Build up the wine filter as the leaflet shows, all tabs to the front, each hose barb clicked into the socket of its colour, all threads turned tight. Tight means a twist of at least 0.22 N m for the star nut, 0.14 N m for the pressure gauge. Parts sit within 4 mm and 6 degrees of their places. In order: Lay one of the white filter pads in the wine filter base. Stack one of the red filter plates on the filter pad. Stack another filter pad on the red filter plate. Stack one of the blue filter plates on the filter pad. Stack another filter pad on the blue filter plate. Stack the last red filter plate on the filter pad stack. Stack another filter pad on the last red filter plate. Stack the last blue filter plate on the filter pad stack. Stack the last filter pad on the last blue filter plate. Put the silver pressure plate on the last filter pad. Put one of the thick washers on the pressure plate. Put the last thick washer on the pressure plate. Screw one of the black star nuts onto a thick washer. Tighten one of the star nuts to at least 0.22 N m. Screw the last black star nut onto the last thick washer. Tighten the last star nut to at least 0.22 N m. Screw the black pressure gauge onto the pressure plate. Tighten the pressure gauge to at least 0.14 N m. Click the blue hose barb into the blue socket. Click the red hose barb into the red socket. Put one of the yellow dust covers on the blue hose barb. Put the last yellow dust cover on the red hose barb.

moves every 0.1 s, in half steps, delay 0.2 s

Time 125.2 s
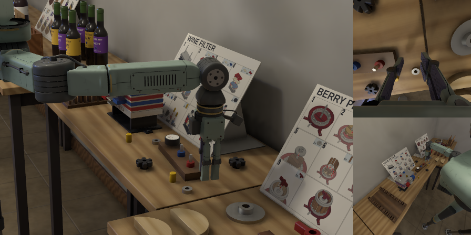C520 R522648570500600500527500404041e432591559

R458500478
R420500460
R421500459
R451500476
R475502489
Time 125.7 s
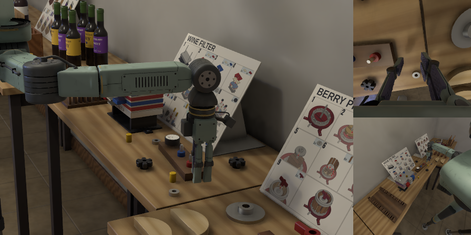C520 R512648564501600500527500404041e421590553

R484500493
hold
R496500498
hold
hold
